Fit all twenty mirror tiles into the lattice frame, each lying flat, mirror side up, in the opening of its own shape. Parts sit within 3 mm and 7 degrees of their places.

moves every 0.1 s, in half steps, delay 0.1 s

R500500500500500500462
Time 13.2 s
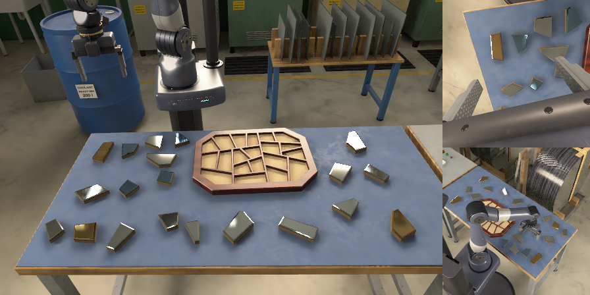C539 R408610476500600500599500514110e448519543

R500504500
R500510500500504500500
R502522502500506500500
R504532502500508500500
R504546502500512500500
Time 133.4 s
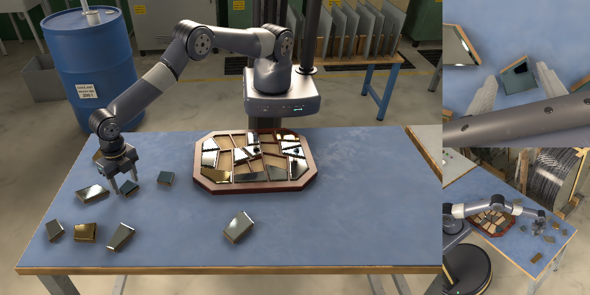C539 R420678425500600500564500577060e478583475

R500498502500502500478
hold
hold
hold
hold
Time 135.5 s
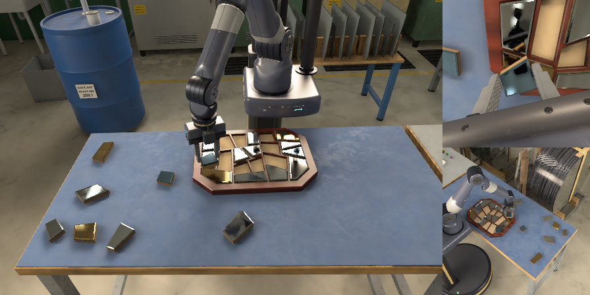C539 R488663438499600500596501529047e514539483

R595512519500524498500
R571518514500518498500
R553526511500514498500
R532524506500508498500
R518516505500504500500
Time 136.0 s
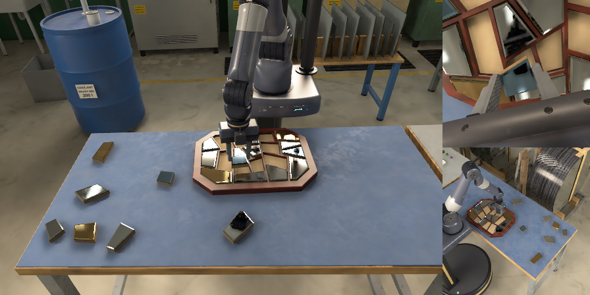C539 R509668442499600500599500510047e525536482

R506508502
hold
hold
R500498502
R500500502
R498508502
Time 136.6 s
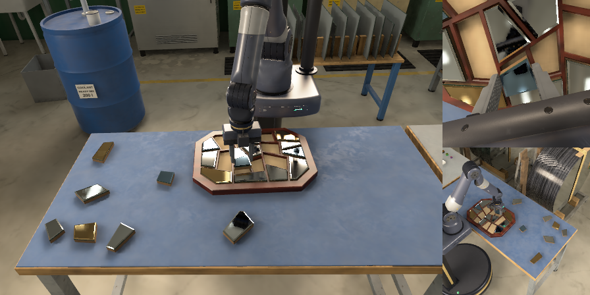C539 R511670442499600500600501509047e525537480

R498516500
R498520500
R498520502
R498516502
R500510502
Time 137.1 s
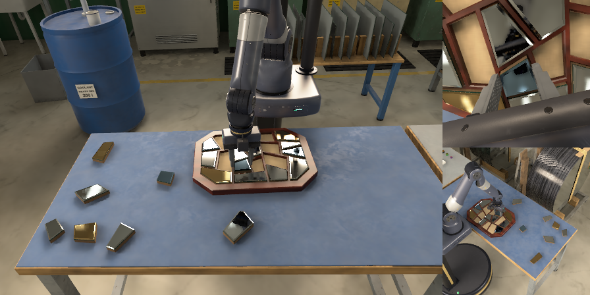C539 R510674442499600501600501509047e524539477

R500504500
hold
hold
R500500500
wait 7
R500500502500500500514
R500500502500500500507
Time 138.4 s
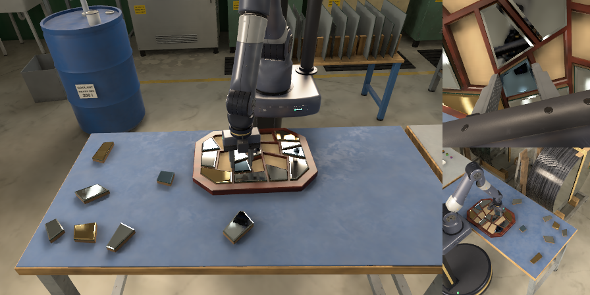C539 R510675442499600500600500509047e524540476

hold
hold
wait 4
R498500500
hold
hold
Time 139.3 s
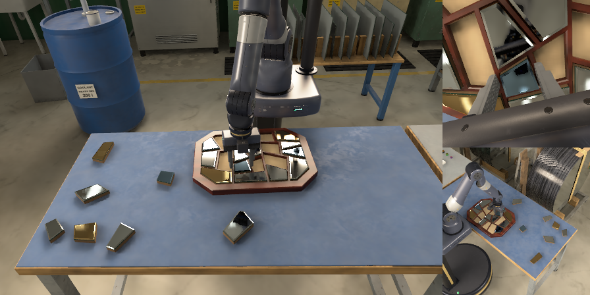C539 R510675442499600501600501509054e523540476

R500496502
R500486502
R498474500500498500530
R491466490500492500500
R485462481500482500500
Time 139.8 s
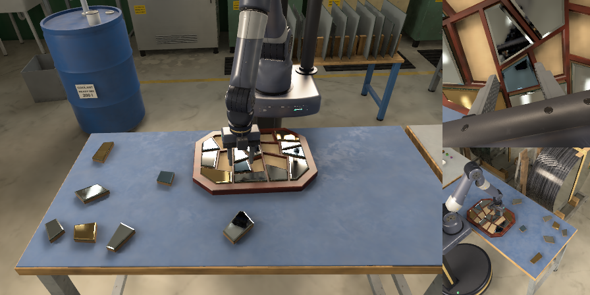C539 R510672442499600501599500511059e524539478

R478466467500466500500
R470476454500452500500
R459490440500440500500
R452500432500434500500
R457504438500438500500
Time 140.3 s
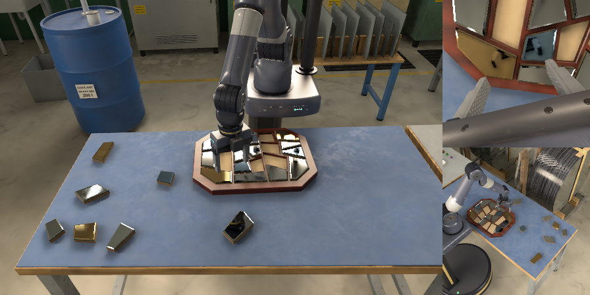C539 R501665429499600500586500551084e522539478

R465504450500446500500
R474506461498458500500
R482506471498470500500
R491504484500482500500
R496502492500490500500
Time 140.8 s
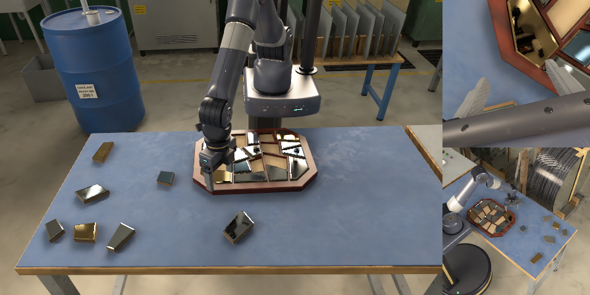C539 R494667417500600500558500581084e518547471

R498500498
hold
hold
B500498500
B500491500
B500481500
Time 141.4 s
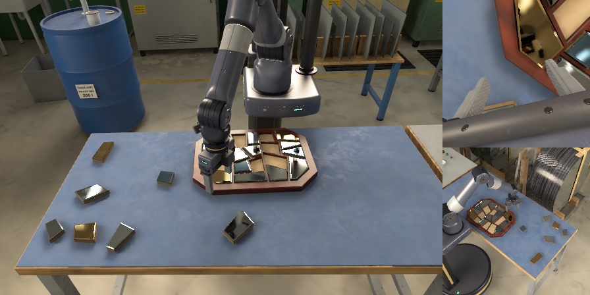C539 R493667417500600500556500583084e517548470

B500471500
B500462500
B500454500
B500447500
B500442500
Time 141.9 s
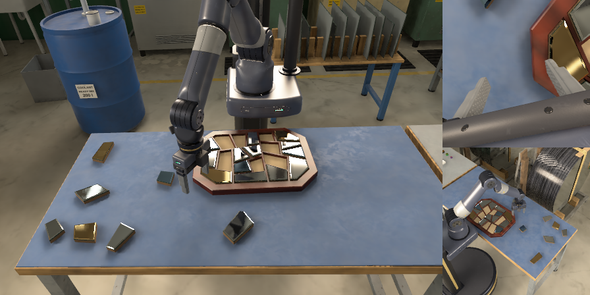C539 R473667417500600500556500583084e500548471

B500437500
B501434500
B501432500
R498500500 B500432500
B500435500
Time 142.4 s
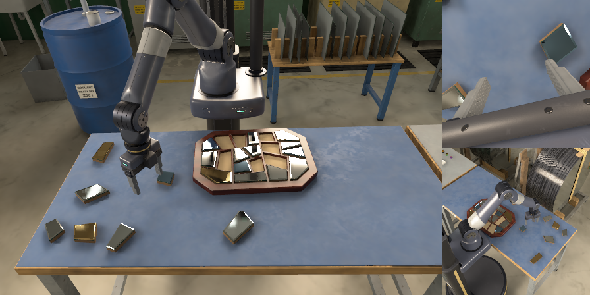C539 R437667418500600500556500583084e465548472

B500437500
B500441500
B500447500
B500455500
B500462500
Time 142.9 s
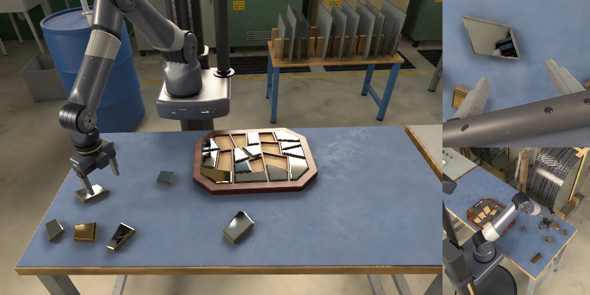C539 R405667419500600500556500583084e432548473

B500472500
B500481500
B500491500
hold
hold
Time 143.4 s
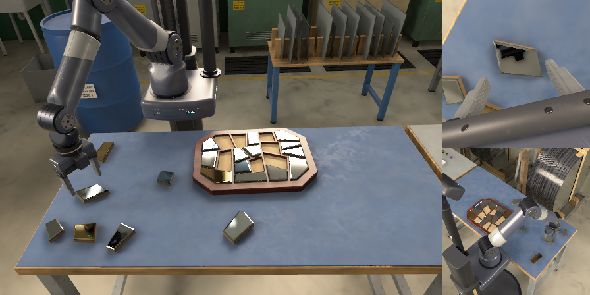C539 R394667419500600500556500583084e418548473

R508500500
R514506499500498500500
R512516501
R504526502
R500534500
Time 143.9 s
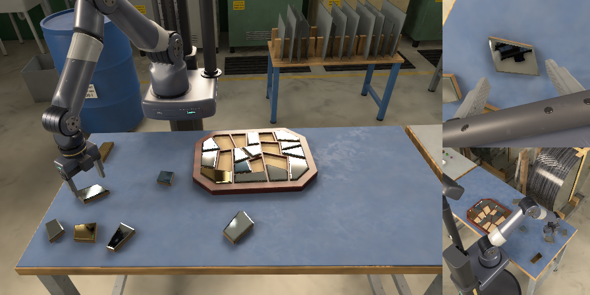C539 R396670419500600500556500583084e419549472

R500536500
R500528500
R500518502
R500508502
hold
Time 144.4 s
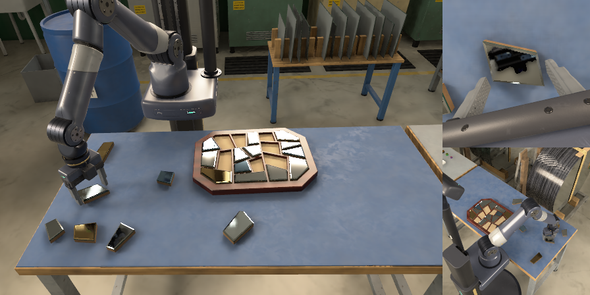C539 R396678419500600500556500583084e417553468

hold
R500498502500500500478
hold
hold
hold
hold
